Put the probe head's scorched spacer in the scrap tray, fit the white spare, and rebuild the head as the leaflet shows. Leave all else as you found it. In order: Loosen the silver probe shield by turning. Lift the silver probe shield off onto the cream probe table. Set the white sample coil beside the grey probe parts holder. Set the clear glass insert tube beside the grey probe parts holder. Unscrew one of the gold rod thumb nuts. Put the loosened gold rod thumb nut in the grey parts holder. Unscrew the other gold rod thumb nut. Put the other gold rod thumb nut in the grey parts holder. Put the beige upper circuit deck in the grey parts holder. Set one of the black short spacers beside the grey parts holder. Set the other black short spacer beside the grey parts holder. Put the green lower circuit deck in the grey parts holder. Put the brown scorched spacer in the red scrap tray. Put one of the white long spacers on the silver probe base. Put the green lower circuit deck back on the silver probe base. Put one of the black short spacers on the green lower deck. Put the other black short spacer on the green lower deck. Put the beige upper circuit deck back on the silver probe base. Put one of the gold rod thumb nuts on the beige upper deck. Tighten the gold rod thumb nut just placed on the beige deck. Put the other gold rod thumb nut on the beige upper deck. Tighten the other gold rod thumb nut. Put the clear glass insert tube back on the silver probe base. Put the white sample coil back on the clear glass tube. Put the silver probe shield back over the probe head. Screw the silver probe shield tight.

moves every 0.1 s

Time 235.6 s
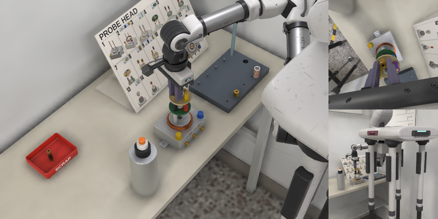C549 R505771497500600500451500587017e589709529

R501501500500562500500e501500500
R501501500500561500500e501497499
R501501500500561500500e501500500
R500501500500561500500e500499500
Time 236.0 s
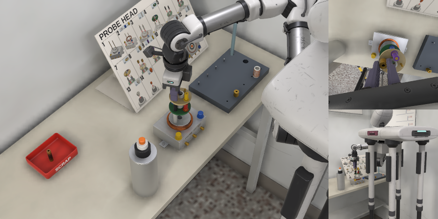C549 R504771497500600500537500593017e589709529

R500501500500561500500e500502501
R500501500500561500500e500500500
R500501500500561500500e500503501
R500501500500561500500e501496499
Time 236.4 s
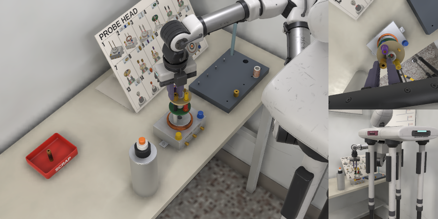C549 R504771497500600500596500529017e589709529

R500501500500561500500e500501500
R500501499500561500500e501497499
R500501499500560500500
R500500500500556500515
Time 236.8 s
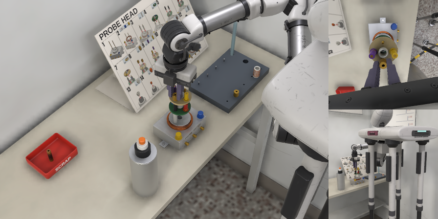C549 R504771497500600500588500453017e589706528

R499500500500536500506
hold
R500500500500502500500
hold
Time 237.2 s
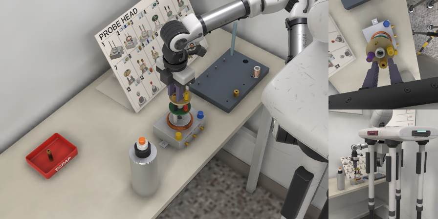C549 R504771497500600500569500428023e589702526

hold
R500500500500496500500
R500497500500476500500e499512505
R500494500500454500500
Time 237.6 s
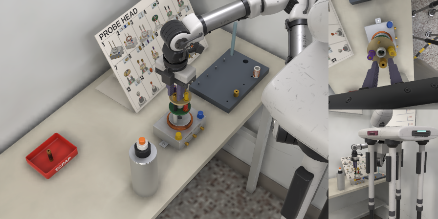C549 R504770497500600500584500446023e589704527

R500495500500443500500
R500499500500441500500
R499500501500441500500e496524508
R499500501500442500500
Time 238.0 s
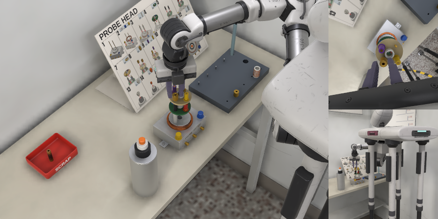C549 R504770497500600500596500529023e589714530

R500500500500442500500
R500500499500441500500
R500499499500441500500e495521505
R500500500500442500500
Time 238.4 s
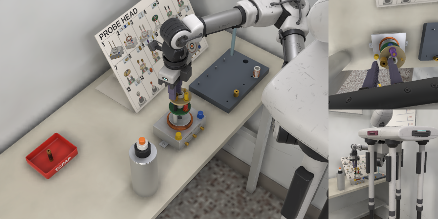C549 R504769497500600500540500592023e587722533

R500500500500442500500e498506501
R500500500500441500500e500500500
R500500500500441500500e500504501
R500501501500441500500e500497499
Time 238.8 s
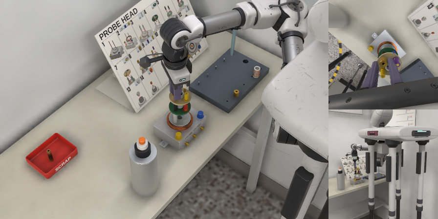C549 R504770497500600500456500590023e586725533

R500502501500441500500
R500502500500442500500e500504501
R500503499500442500500e501498500
R501504500500445500489
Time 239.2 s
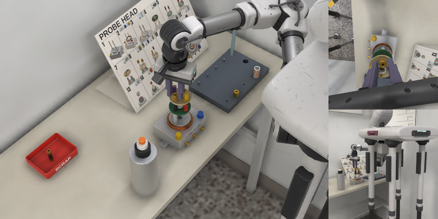C549 R504771497500600500403500526023e586725533

R501503500500463500500
R501501500500484500500
R500500499
hold
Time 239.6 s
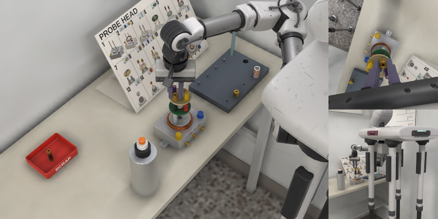C549 R505771497500600501400500502017e586727533

hold
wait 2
R501500499499523500500
R501500499499545500500
R501500499500555500500
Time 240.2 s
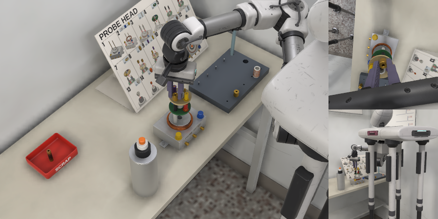C549 R505771497500600500406500533017e587724533

R500500499500556500500
R500500499500556500500
R500500499500555500500
R500500499500548500500
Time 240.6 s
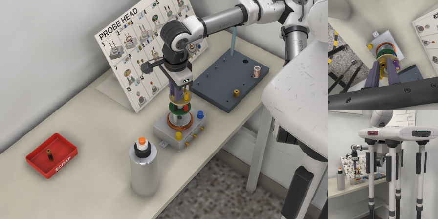C549 R505771497500600500459500591017e588716531

R500500499500541500500
R500499499500537500500
R500499500500537500500
R500500500500537500500
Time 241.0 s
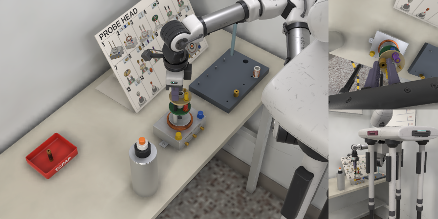C549 R505771497500600500516500599017e589710529

R500500500500536500500e500502501
R500500500500536500500e500506502
R501500500500536500500
R501500500500537500500e501499499
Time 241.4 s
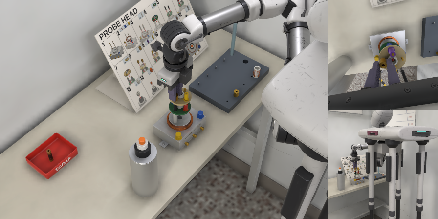C549 R505771497500600500564500577017e589709529

R500500500500537500500e500505502
R500499500500536500500
R500499500500536500500e500494498
R500499500500537500500e500505502
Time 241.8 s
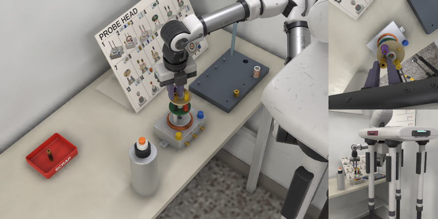C549 R505771497500600500594500533017e589708528

R500500500500497500500e500500500
hold
hold
hold
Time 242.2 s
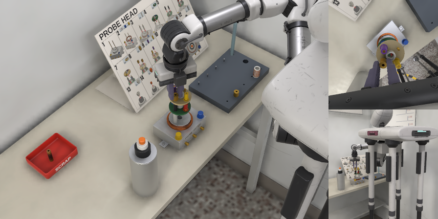C549 R505771497500600500594500535017e589708528

hold
R500500500500521500500e499508503
R500500500500539500515e499505502
R500500500500530500507
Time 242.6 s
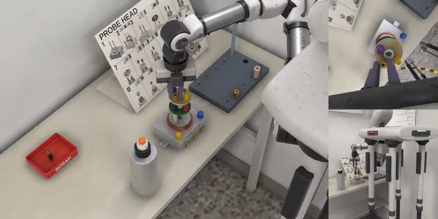C549 R504771497500600500600500508017e589710529

R500500500500512500500
hold
hold
hold
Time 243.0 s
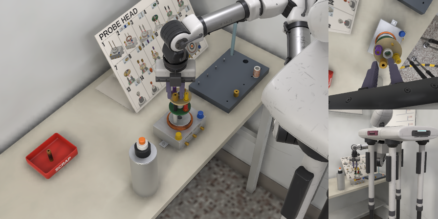C549 R504771497500600500600500498024e589709529

R500498500
R500490500
R502482501500498500500
R511478508500493500500
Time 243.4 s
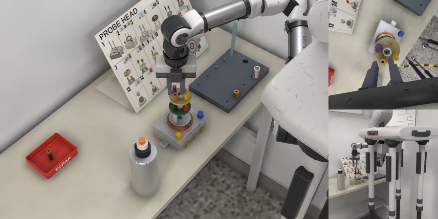C549 R505766497500600500600500500024e590707528

R522480515500485500500
R534490523500474500500
R541501528500464500500e547530498
R543509531500454500500e548541497
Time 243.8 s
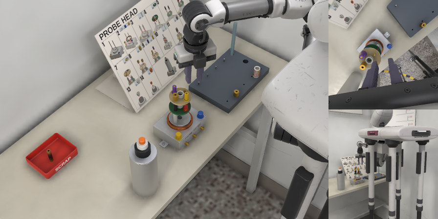C549 R520763507499600500591501542024e606714527

R543513532500448499500e545544494
R542517530500445499500
R541520528500445500500
R538525527501446500500
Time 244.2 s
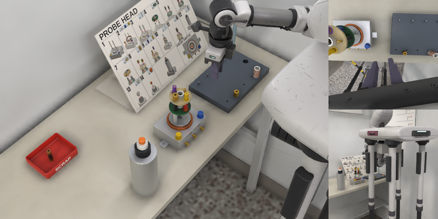C549 R539771519499600499534501594024e624733522

R536530525501447500500
R532533525500447499500e533519478
R529536525500448499500e529510478
R524541520501453500500e523502480
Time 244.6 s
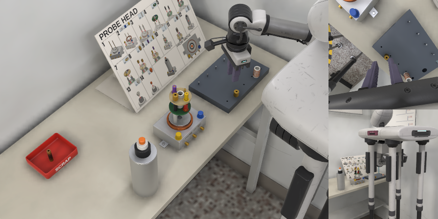C549 R552785529500600499459501591024e638743512

R518546514501460500500e520505483
R512539508501471500500e510510489
R506528503500481500500
R503516501500490500500
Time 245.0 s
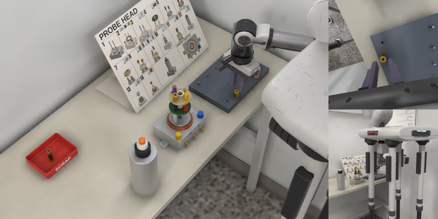C549 R557800532500600500428500569024e643747507

hold
hold
hold
R498505499
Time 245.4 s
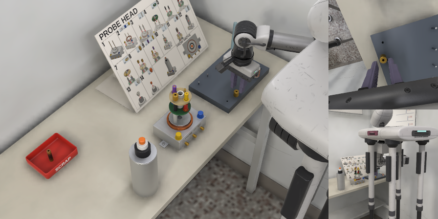C549 R557801532500600500427500569024e643747506

R497510499
R498511499
R500509500
R501506500
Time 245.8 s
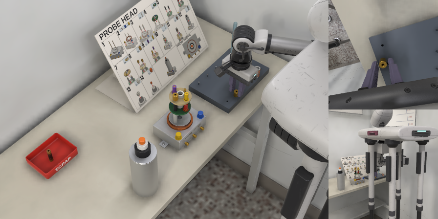C549 R556805532500600500427500569024e643749507

R501503500
R500501500
hold
R500500500500500500487
hold
R500500500
hold
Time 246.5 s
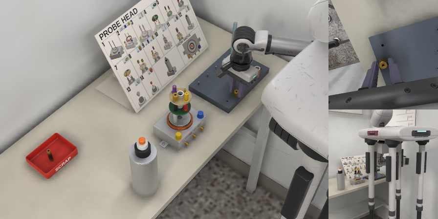C549 R557806532500600500427500569023e643750506

hold
hold
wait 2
R500490499500498500500
R500479498500494500500
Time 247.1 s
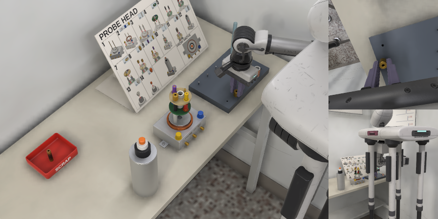C549 R556805532500600500427500568017e643749506

R496467496500482500500
R491458494500470500500
R485455491500459500500e487479513
R480457487500452500500e481471515
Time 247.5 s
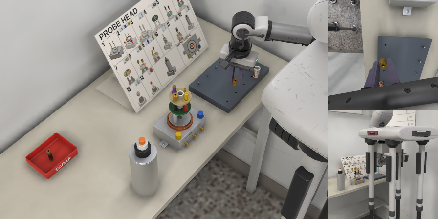C549 R553788529500600500406500533017e641740510

R473461483500449500500e478467517
R469463481500449500500e470473520
R466468480499448500500e468469518
R464471480499448500500e463472518
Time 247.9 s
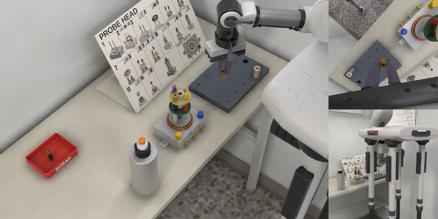C549 R540772522500600500409500459017e629727518

R462474477500449500500e458484520
R461477474500449500500
R460482473500450500500
R460487475500453500500
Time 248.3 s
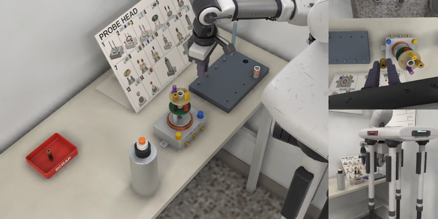C549 R525763513500600500454500411017e610722527

R468497479500463500500
R478507484500474500500
R489514491500487501500
R497516497500496501500
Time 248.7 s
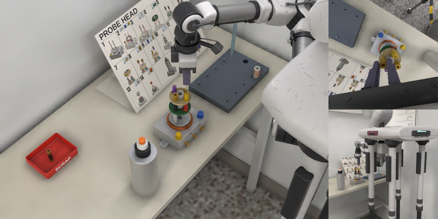C549 R513763505500600500501500400017e597725531

R501511500
R501504500
hold
hold
R500500500
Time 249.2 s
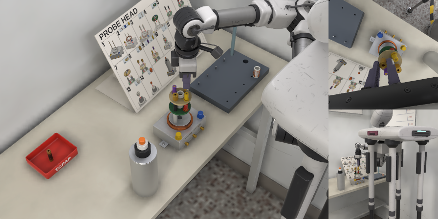C549 R513767505500600500502500400017e597727532

R499500501
R498501502
R499503501
R500504500
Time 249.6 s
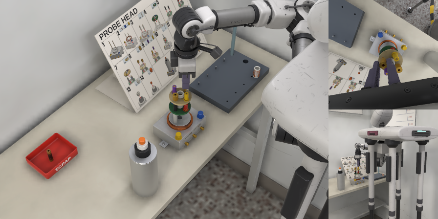C549 R512768506500600500502500400017e597727532

R500504500
R500504500
R500504500
R500505500
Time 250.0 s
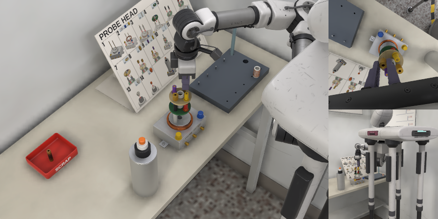C549 R512769506499600501502501400017e597728532

R501506500
R500498500
hold
hold
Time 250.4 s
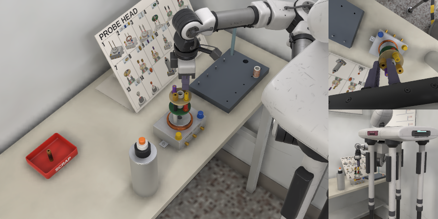C549 R512769506500600500502500400017e597728532

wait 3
R499498500
R499496500
R499496500
R499500501
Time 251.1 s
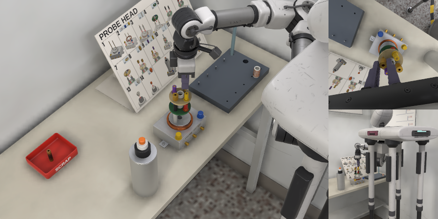C549 R512768506500600500502500400017e596727532

R500502501
R500503501
R500504500
R500504500
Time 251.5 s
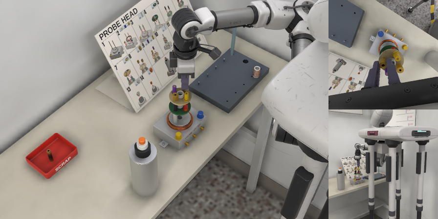C549 R512769506500600500502500400017e596728532

R499505500
R499505500
R499504500500500500500
hold
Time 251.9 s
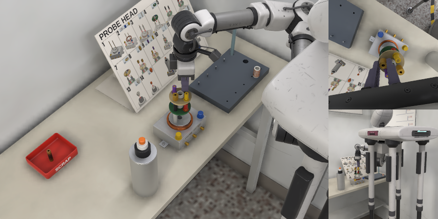C549 R512771506500600500502500400017e596728532

hold
R499501500500524500500
R499501500500548500500
R499501500500558500500
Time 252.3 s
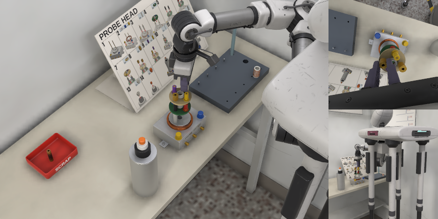C549 R512771506500600500469500405017e597726532

R499501500500559500500
R499501500500560500500
R499501500500560500500
R499501500500559500500
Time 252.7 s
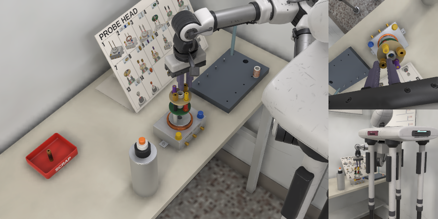C549 R512771506500600500407500463017e599718530

R499501499501559500500
R499501499501559500500
R499500499500559500500
R499500499500559500500e502493498
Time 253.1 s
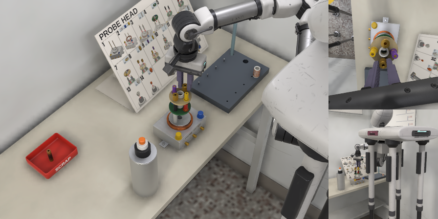C549 R512771506501600500407500537017e599709527

R499500499500560500500e500500500
R499500499500560501500e500503501
R498500499500559501500
R498500499500559500500e499501501
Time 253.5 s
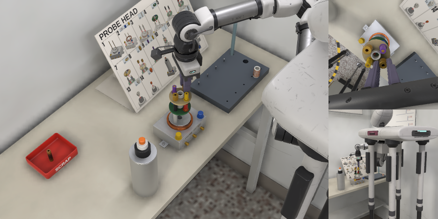C549 R512771506500600500479500598017e600708527

R499500500500559500500e500501500
R498500500500559500500e500505502
R498500499500559500500e499499500
R498500499500560501500e499503501
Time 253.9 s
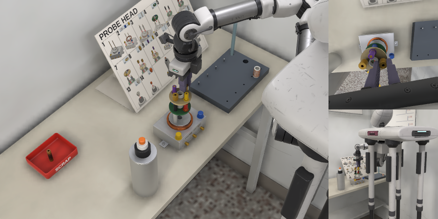C549 R512771506501600499561500579017e599709527

R498500499501560501500e500498499
R498500499500559500500e499502501
R498500500500559500500e499499500
R498501500500559500500e499504502
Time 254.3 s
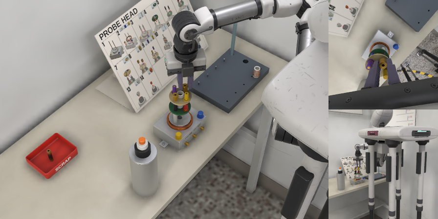C549 R512771506500600500600500504017e599709527

R498501500500559500500e499500500
R498501500500559500500
R498501500500556500514e500481493
R499501500500536500506
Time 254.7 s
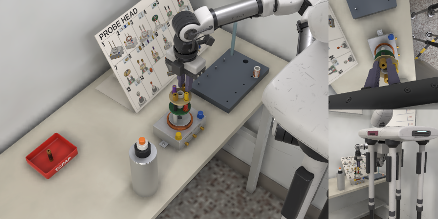C549 R512771506500600500569500427017e600705525

hold
hold
hold
hold
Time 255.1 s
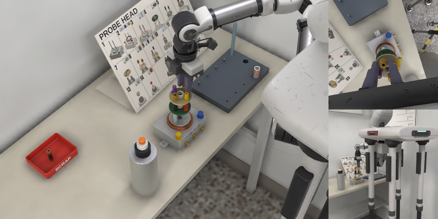C549 R511771506500600499560500420023e599704525

R500499500500496500500
R500496500500476500500
R500494500500453500500
R500496500500442500500e499523509
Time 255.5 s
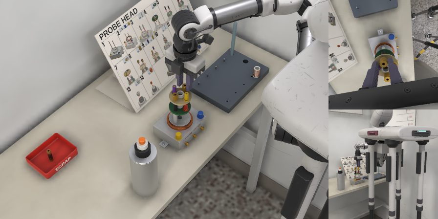C549 R512770506500600500584500445023e599707526

R500499500500440500500e498525509
R500501500500440500500
R500501500500440500500
R500500500500440500500
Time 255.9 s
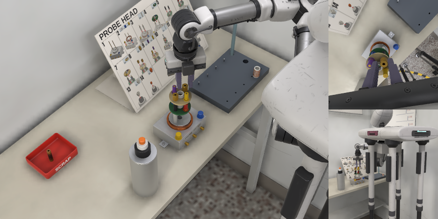C549 R512770506500600500595500530023e598717529

R500500500500440501500
R500500500500440501500e496523505
R500500500500440500500e498512503
R500500500500440500500e499500500
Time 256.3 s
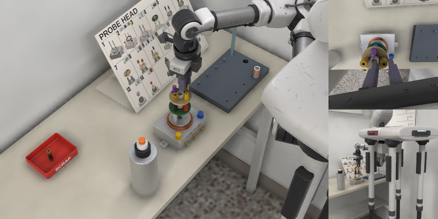C549 R512769506500600500537500593023e597725531

R500501500500440500500
R500501500500440500500e499497499
R500501500500440500500
R500500500500440500500e501499500
